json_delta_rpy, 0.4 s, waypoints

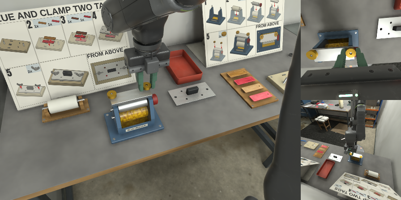R 544 -107 131, 0 0 -100, -36 -93 0, 26. Base. Camera 210 187 535, 50 -47 -72, -66 -75 2

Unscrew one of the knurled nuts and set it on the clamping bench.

{"arm": {"position": {"x": 0.0, "y": 0.2, "z": 1.2}, "rotation": {"roll": -0.1, "pitch": 0.1, "yaw": -0.4}, "grip": 0.37}, "base": {"forward": -0.1, "left": 0.1, "turn_left": 0.0}}
